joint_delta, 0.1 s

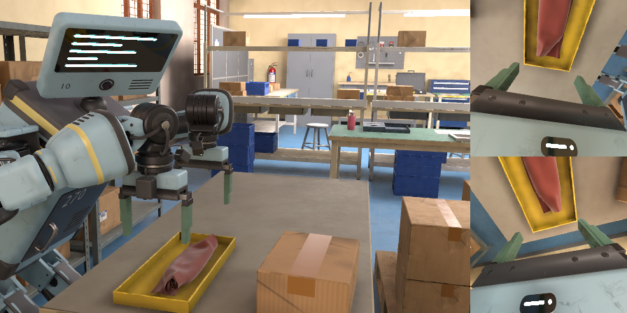R joints 129 62 -72 111 100 -109 -36, 470 -329 132, 0 0 -100, 100 -5 0, 110. L joints 137 1 -82 82 100 -100 -10, 477 -70 133, 0 0 -100, -100 5 0, 110. Torso joints 278. Base. Camera 829 -1128 449, -25 95 -19, 97 25 1

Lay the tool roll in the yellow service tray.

done
